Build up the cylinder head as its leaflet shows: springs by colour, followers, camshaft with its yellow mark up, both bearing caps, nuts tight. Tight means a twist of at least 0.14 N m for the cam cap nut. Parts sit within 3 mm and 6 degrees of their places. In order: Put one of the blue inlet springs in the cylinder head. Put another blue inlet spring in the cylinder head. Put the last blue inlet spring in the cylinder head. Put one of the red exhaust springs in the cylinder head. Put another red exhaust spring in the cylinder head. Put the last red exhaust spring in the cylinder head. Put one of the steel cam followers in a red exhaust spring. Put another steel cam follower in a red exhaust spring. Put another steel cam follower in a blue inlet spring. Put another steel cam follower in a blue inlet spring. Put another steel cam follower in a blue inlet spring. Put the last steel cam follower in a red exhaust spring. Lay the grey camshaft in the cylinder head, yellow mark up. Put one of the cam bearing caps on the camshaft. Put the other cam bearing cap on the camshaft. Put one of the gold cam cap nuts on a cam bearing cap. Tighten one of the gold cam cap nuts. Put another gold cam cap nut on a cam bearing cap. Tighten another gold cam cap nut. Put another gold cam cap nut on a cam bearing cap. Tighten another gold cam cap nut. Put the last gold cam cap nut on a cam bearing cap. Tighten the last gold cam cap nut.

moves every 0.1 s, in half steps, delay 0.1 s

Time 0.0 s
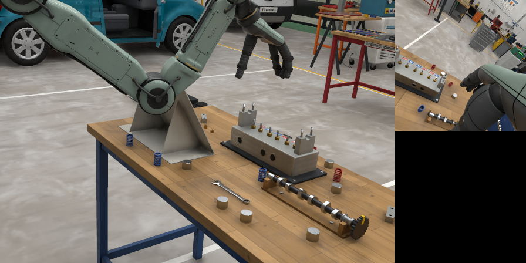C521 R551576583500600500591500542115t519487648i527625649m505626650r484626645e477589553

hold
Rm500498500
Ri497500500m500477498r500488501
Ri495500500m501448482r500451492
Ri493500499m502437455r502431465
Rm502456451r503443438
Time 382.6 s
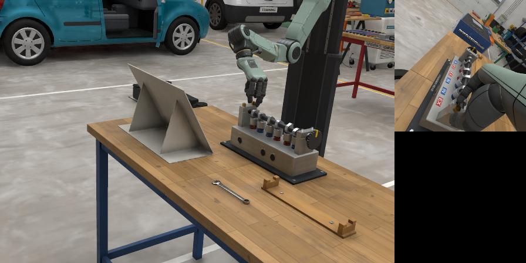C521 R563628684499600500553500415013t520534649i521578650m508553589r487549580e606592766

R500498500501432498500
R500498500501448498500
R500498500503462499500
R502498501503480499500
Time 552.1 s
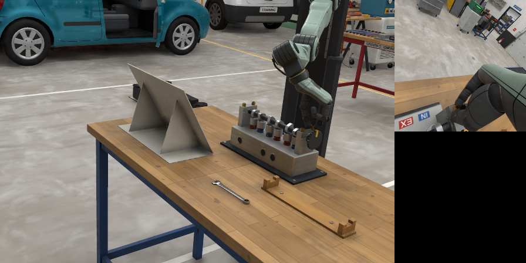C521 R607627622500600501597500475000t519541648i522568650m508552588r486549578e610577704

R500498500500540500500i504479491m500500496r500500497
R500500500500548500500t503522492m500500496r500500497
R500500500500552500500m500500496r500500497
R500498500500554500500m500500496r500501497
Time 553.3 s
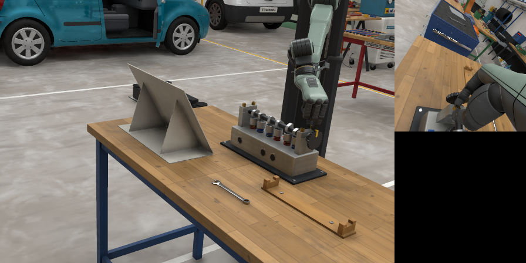C521 R606627623501600501515500401000t518542648i523567650m508554576r486552568e621608723

R500498500499554502500
R502500501500554500500t507523492i503480492
R502498501502554501500
R503498499501554503500
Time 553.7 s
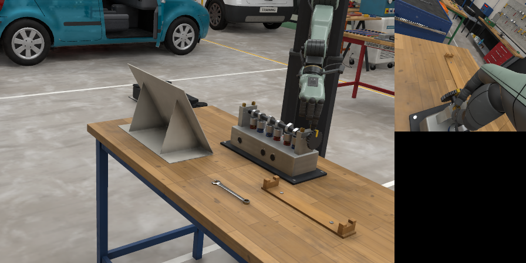C521 R606627623502600500474500403000t518542648i524568650m508554576r486552568e628612726

R503500499501554503500
R504498499502554501500
R504498499502554501500
R503498499501554503500t508523491
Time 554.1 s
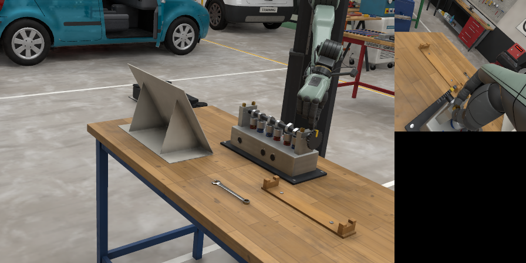C521 R606627624501600499437501422000t518542648i525568650m508554576r486552568e633612724

R503498499501554503500
R503498497502554501500
R503498497502554501500
R503498497502554501500t509522492
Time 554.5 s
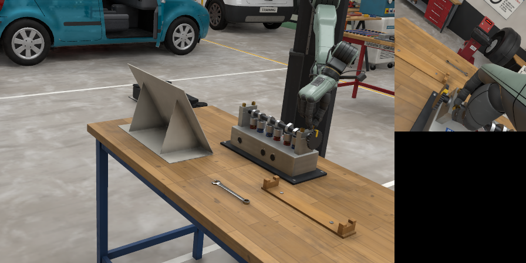C521 R606627624501600499411500454000t519543648i525568650m508554576r486552568e638608720

R501498496502554501500
R503498497502554501500
R503498497502554501500
R501498496503550499500
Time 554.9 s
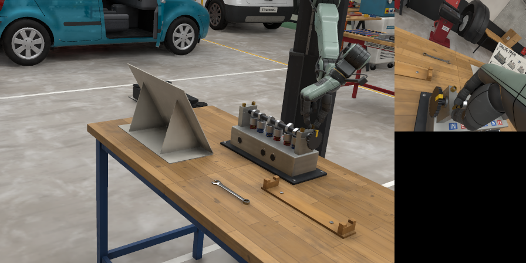C521 R606627625500600499400500494000t519543648i525568650m508554576r486552568e641601712

R501498496501544498500
R501498496500534500500t510523491
R499498496502524501500
R499496496503512499500
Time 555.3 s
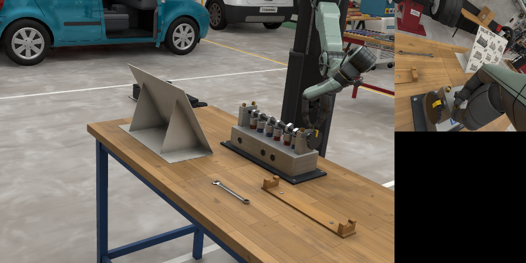C521 R607627625500600499403500524000t520542648i525568650m508554576r486552568e642592705

hold
hold
Rt504512496i500489496
Rt499500500i500500501
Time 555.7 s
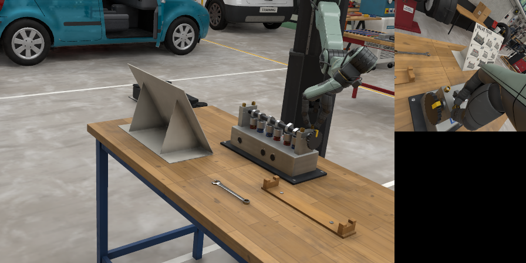C521 R607627625500600499404500528000t521542648i525568650m508554576r486552568e642589703

R499498496t500499500i500501500
hold
Rt501500500i500500499
R500500500500500500500t501499500i500501500
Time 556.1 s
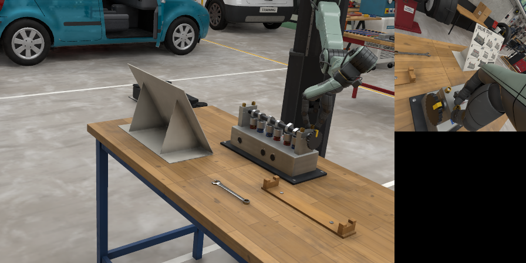C521 R607627624500600499404500528003t520540649i524570651m508554576r486552568e641589703

Rt501496500i500505500m500500501r500500501
Rt500495500i498506500m500499506r500498505
Rt500497500m500498509r500499506
Rt499500500i497501500m500499509r500499506
R500500500500494500500m500500507r500499506
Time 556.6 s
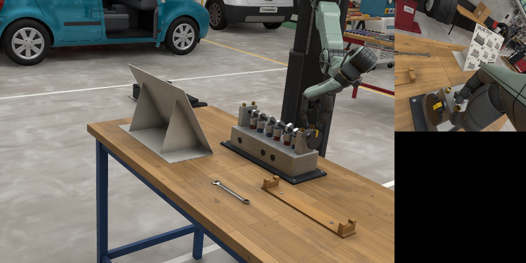C521 R607627624500600499404500528009t520536649i523576651m508552582r486551572e641589703

R500498500500486500500m500500503r500498505
R500498500500474500500m500500502r500498504
R500498500500462500500
R500500500500452500500m500500501
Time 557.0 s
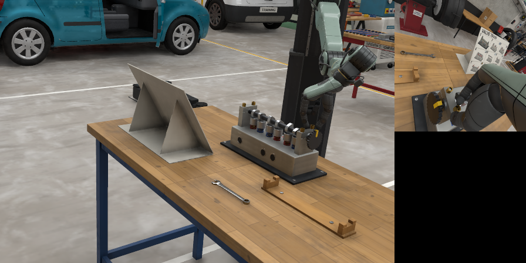C521 R607626624500600499401500517008t519537649i521576651m508552588r486549579e642592705

R500500500500446500500
R499498502500444500500
R499498502500442500500
R498498499498442499500
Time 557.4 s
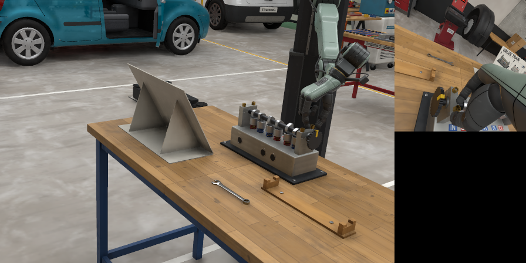C521 R607626624500600500403500477008t519537649i521575651m508552589r486548579e641602713

R498500499498442499500
R500500500500442500500
R500500500500442500500
R500500500499442497500
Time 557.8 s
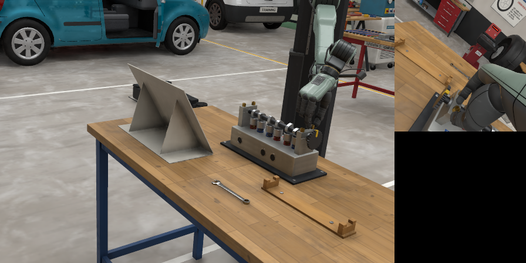C521 R606626623500600500422500437008t519537649i521575651m508552589r486548580e637609721

R498500499499444497500
R498500499500444500500
R500500500500442500500
R500500500501442498500
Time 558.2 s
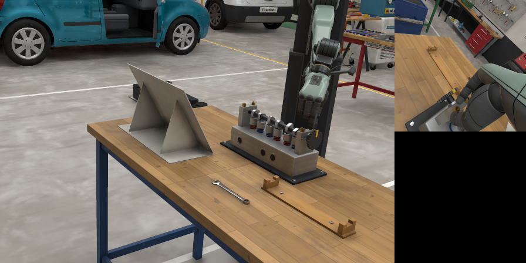C521 R606626623500600500457500410008t519537649i521575651m508552589r486548580e632612725

R498500499499442497500
R499500497499442497500
R500502500501442498500
R500502500501442498500
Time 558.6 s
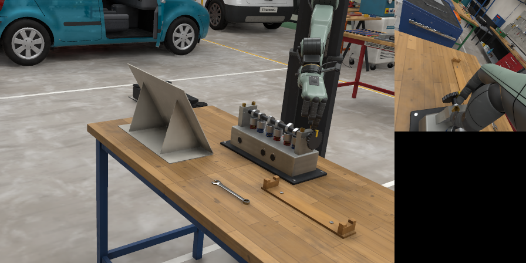C521 R606626623500600500500500400008t519537649i521575651m508552589r486548580e625610725

R500500500501442498500
R500500500501442498500
R500500500501442498500
R500502500503442499500
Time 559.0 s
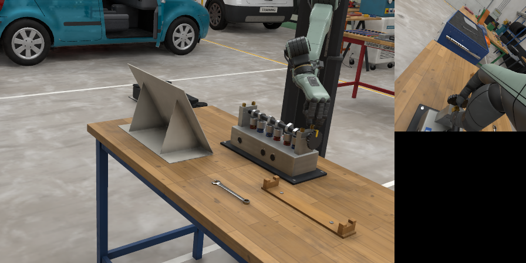C521 R606626622499600500543500410008t519537649i521575651m508552589r486548580e618604721

R500502500503442499500
R502502501501442498500
R502502501501442498500
R500500500500446500500
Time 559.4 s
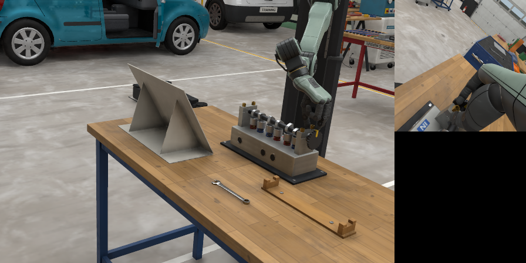C521 R607627622500600501578500438008t519537649i521575651m508552589r486548580e613594713

R500500500500450500500
R500500500500458500500
R500500500500470500500
R502500501500482500500
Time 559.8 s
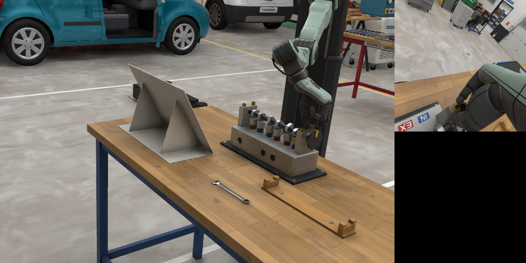C521 R607627622500600500596500471008t519537649i521575651m508552589r486548580e610580705

R502498501500492500500
hold
hold
hold
